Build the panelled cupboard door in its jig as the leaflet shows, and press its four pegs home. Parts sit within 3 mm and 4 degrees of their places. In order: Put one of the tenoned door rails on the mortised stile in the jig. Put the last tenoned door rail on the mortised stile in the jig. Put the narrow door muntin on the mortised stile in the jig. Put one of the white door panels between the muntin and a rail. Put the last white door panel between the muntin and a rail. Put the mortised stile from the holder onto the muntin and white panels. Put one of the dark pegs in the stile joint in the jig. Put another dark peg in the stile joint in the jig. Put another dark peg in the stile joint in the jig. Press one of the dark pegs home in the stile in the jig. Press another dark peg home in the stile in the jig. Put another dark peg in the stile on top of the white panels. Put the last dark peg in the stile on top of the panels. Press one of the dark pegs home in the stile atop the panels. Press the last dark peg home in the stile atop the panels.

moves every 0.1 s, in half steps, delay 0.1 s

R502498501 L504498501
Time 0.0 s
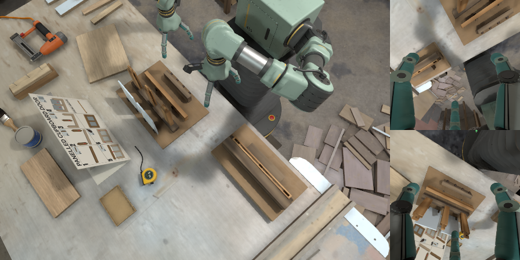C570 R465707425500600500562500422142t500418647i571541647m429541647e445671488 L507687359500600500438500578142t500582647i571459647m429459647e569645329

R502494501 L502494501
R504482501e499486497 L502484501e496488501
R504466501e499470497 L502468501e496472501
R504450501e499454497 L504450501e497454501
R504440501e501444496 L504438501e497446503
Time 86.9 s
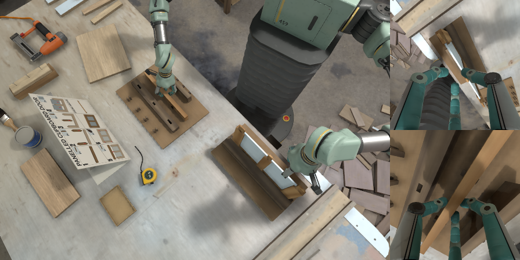C570 R449774399487599489576517563025t500475647i516509647m485509647e458680467 L569700288500600499422500437029t500523646i520489646m480489647e639645303

Ri495497499m506496499
Ri495496499m506496499
Rm506495499
R503496497i495496499m506495498e497494489
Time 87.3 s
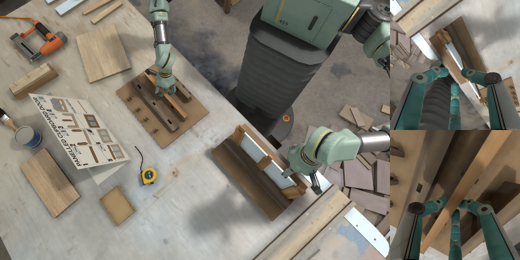C570 R449774399487599489576517563020t500474647i512508647m489508648e458680467 L569700288500600499422500437029t500523646i520489646m480489647e638645303

Ri495496499m506494498
Ri495496499
R501498498i495495499
Rt500504499i498497499m503496498
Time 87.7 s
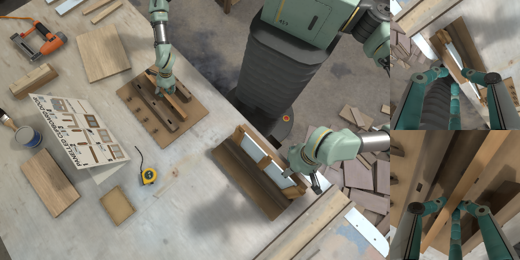C570 R449774399487599490576517563016t500474648i509507648m493507648e457679466 L569700288500600499422500437029t500523646i520489646m480489647e638645303

Rt500514494i486490490m515489489
R499494497t500524489i476484480m526483479 L503494499t500502500i501499500m499499500
R499480497t500530484i469480471m532479470 L508480494504500501500
R497458497i471480472 L519462487507500504500t500504500i503498500m497498500
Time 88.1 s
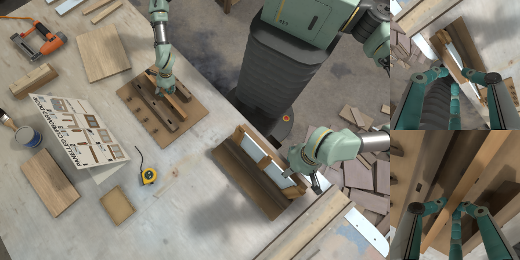C570 R449774399487599490576516563012t500475647i506507647m495507647e457679466 L569700288500600499422500437030t500523646i520489646m480489647e638645303

R497434497 L532440472510498507500t500504500i503498500m496498500
R497416497 L542424461513498513500i503498500
R501398498 L547418452515498513500t500504500i504497500m496497500
R505382497 L546422454515500513500i504498500m497498500
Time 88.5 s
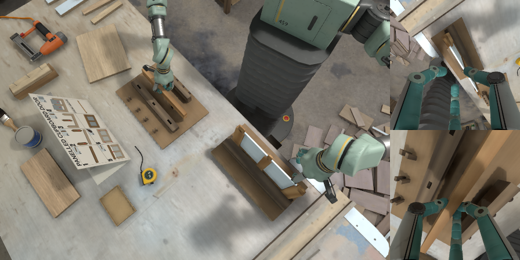C570 R448763399487599489576517563011t500477646i506507646m496507647e457675469 L574689282495600506423500436039t500528647i523486647m476486647e642641304

R512368489 L538436462511500510500t500504500i504498500m497498500
R521366481 L525450474508500507500
R535372469 L514472488
R547382458
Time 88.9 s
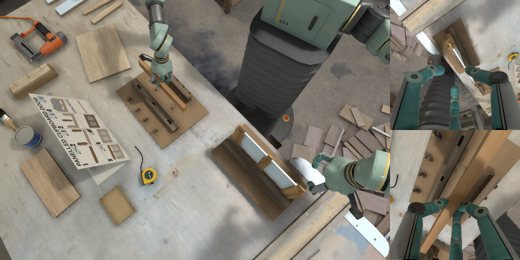C570 R450741397487599489575517563011t500477646i506507646m496507647e456666472 L580678276489599513423500436047t500532647i528484647m473484647e645635306

R561398446e491460438 L502496501500500500500
R572414439500500500500e491462424 L502498501
R583432432
R591446426
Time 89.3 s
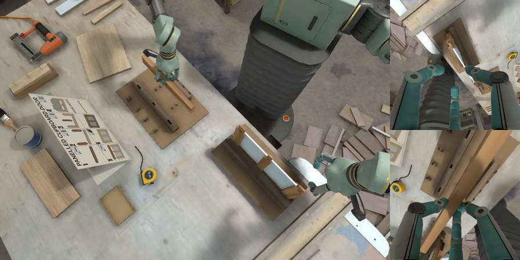C570 R461723387487599489576517563011t500477646i506507646m496507647e455659464 L580678276489598514423501436048t500532647i528484647m473484647e644634306

R597454422
R597454422
R596452424
R592450424
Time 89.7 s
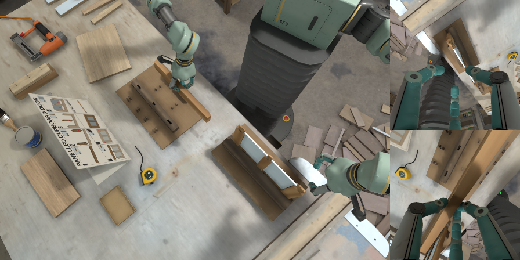C570 R477715372487599489576517563011t500477646i506507646m496507647e455655445 L580678275489598514423501436048t500532647i528484647m473484647e645634306

R592452424498500499500
R592454423i471480473
R594456423
R593454425
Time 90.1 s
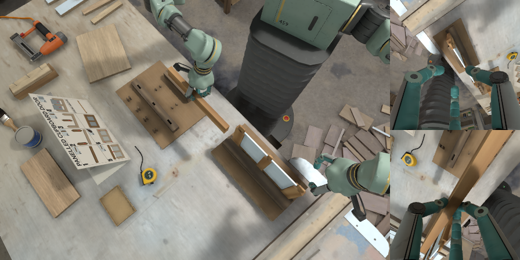C570 R491708360487598489576517563011t500477646i506507646m496507647e460650425 L580678275489598514423501436048t500532647i528484647m473484647e645634306

R595454428497500501500
R595452426
R596454424
R593454421
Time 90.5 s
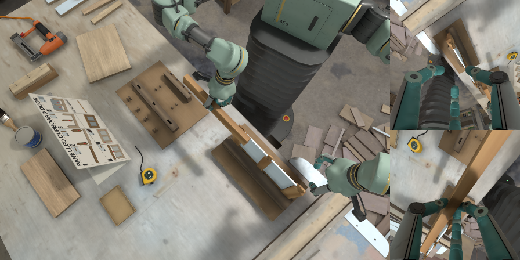C570 R510699344486598488575518563011t500477646i506507646m496507647e470645406 L580678275489598514423501436048t500532647i528484647m473484647e645634306

R593460419
R597466416
R599476414
R598484416
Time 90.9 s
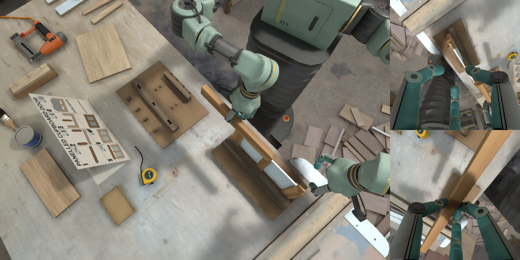C570 R525693330486598489575518563011t500477646i506507646m496507647e486640389 L580678275489598514423500436048t500532647i528484647m473484647e645634306

R597488420
R596490424
R595494428497500501500
R591500433
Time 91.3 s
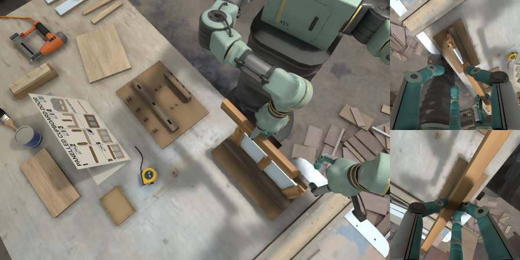C570 R545691313486598489575518563011t500477646i506507646m496507647e506638376 L580678275489598514423500436048t500532647i528484647m473484647e645634306

R574518446
R551538464
R524550485
R507546498
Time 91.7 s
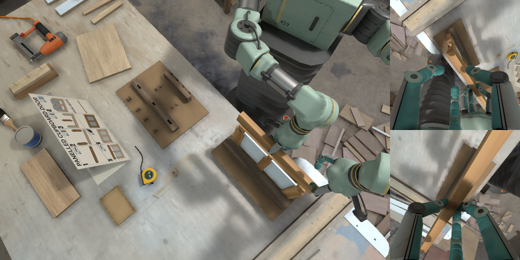C570 R558696303485598489575519563011t500477646i506507646m496507647e525640369 L581678275489598514423500436048t500532647i528484647m473484647e644634306

R499528504
hold
hold
R501496504
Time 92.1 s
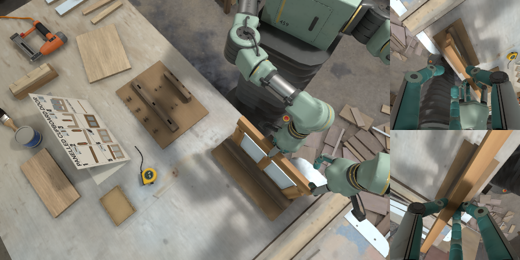C570 R558701302486598488575519563011t500477646i506507646m496507647e526644368 L580678275489598514423501436048t500532647i528484647m473484647e644634306

hold
hold
hold
R496498507 L496496507
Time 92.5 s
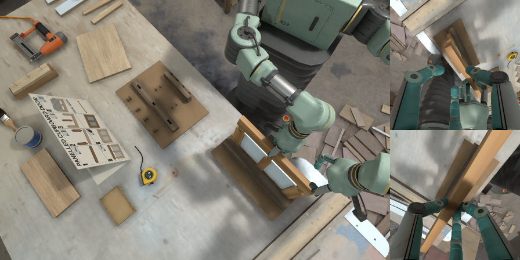C570 R558701302485598488575519563011t500477646i506507646m496507647e526645368 L581678275489598514423500436048t500532647i528484647m473484647e645634306

R495498509 L496496507
L496496507
hold
hold
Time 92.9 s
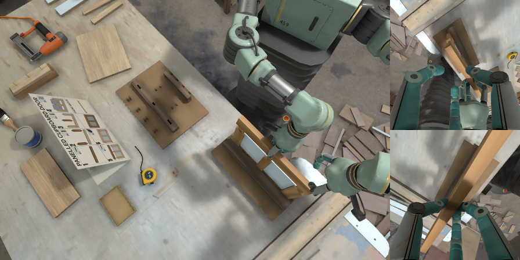C570 R557702303486598488575519563011t500477646i506507646m496507647e525645368 L580678276489598514423500436048t500532647i528484647m473484647e644634306

hold
L502514507499500504500
L502532507496498505500
L503550505495498509500
L501554503494498511500
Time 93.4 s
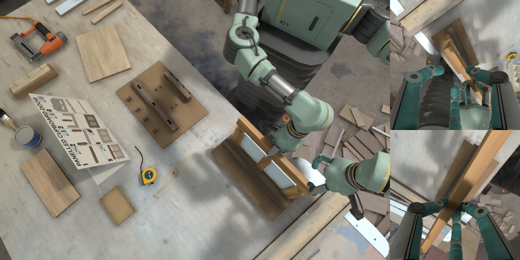C570 R558702303486598488575519563011t500477646i506507646m496507647e525645368 L580681276487598513423498436048t500532647i528484647m473484647e646636306

L499558502494498511500
L499560504493498510500
L498562506493500508500
L500560506496500507500
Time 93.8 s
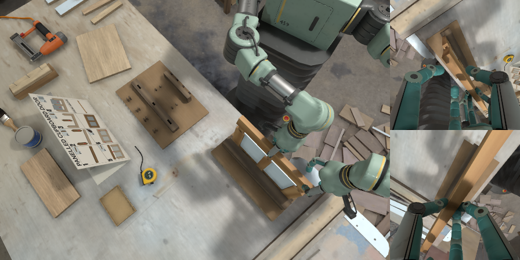C570 R558702303485598488575519563011t500477646i506507646m496507647e525645368 L580692275481598509424491435048t500532647i528484647m473484647e651645305

L502554507498500506500
L503546505
L503528503
hold
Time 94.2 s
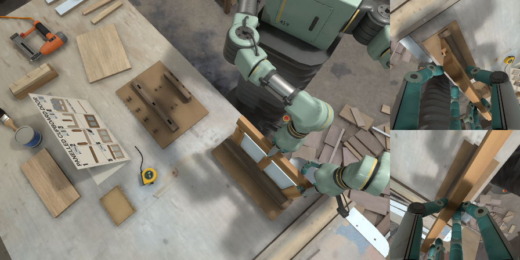C570 R558702303486598488575519563011t500477646i506507646m496507647e525645368 L580702276478597508425488435048t500532647i528484647m473484647e655651305

hold
hold
Lt500495500i496502500m505503500
hold
Lt500495500i496502500m505503500
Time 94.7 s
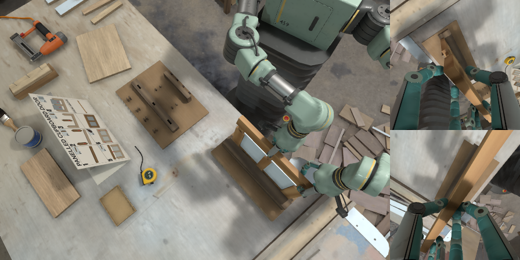C570 R558702303486598488575519563011t500477646i506507646m496507647e525645368 L580703276478597508425488435044t500530647i526485647m475485647e655652305

Lt500495500i496503500m505503500
Lt500495500i496503500m505503500
Lt500495500i496503500m505503500
Lt500495500i496502500m505503500
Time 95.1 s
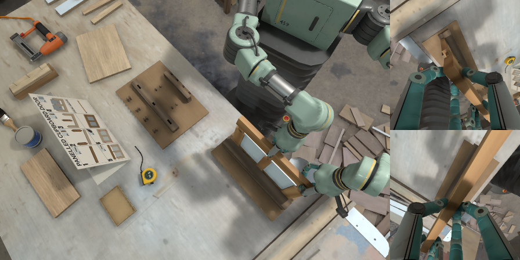C570 R558702303485598488575519563011t500477646i506507646m496507647e525645368 L580703275478597508425488435031t500524647i522488647m481489647e655652305

Lt500501500i495502500m501501499
Lt500501500i495503500
hold
Li495503500
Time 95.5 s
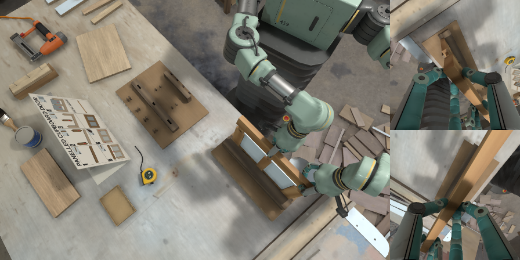C570 R558702303485598488575519563011t500477646i506507646m496507647e525645368 L580703276478597508425488435027t500524647i517490647m482489646e655652305

Lt500493497i493504496m507504497
Lt500482492i482511488m519511489
Lt500474487i474517480m528517481
R498500506501500496500 L499502504501500496500t500473485i476518480m524517481
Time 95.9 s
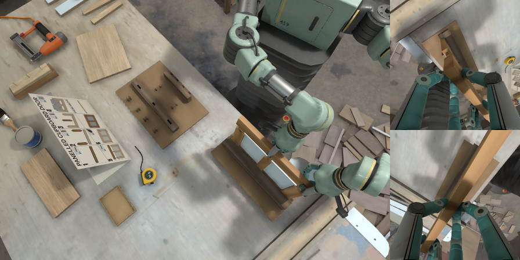C570 R558702303486598488575519563011t500477646i506507646m496507647e525645368 L580703276478597508425488435015t500522646i508491643m491491643e655652305

R500508506505500491500 L499510504506500489500t500472485i484518486m516517487
R500518506509502486500 L499516504509502484500t500472484m515517487
R500522506509502484500 L497518501510502482500t500474486i485519486m514518487
R498518506507502485500 L498514499507502483500
